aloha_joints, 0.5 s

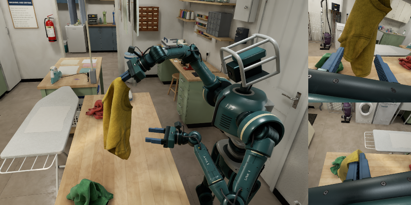R joints 141 -1 -124 57 104 -63 39, 638 -17 1446, 82 -7 -57, 12 -95 28, 2. L joints 35 31 -49 131 -13 -61 53, 506 57 1199, 94 -33 -3, -33 -94 0, 70. Torso joints 503. Base. Camera 636 864 1790, -16 -88 -46, -99 17 2
[0.616, 0.538, -0.856, 2.291, -0.219, -1.059, 0.926, 0.63, 2.465, -0.020, -2.163, 0.998, 1.816, -1.099, 0.678, 0.02, 0.503, 0.000, 0.000, 0.000]

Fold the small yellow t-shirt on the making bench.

[0.679, 0.453, -0.944, 2.258, -0.337, -1.218, 0.977, 0.39, 2.466, -0.020, -2.163, 0.997, 1.816, -1.099, 0.679, 0.00, 0.502, 0.000, 0.000, 0.000]
